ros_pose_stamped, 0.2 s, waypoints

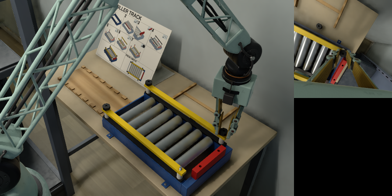R 722 -285 137, 0 0 -100, 34 -94 0, 29. Camera -42 -694 990, 52 55 -65, 73 -68 0
pose: {position: {x: 0.7220, y: -0.2849, z: 0.1370}, orientation: {x: 0.985, y: 0.171, z: -0.001, w: 0.001}}
gripper: {position: 0.0287}

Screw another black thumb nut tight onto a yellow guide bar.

pose: {position: {x: 0.7228, y: -0.2857, z: 0.1371}, orientation: {x: 1.000, y: -0.012, z: -0.001, w: 0.001}}
gripper: {position: 0.0251}
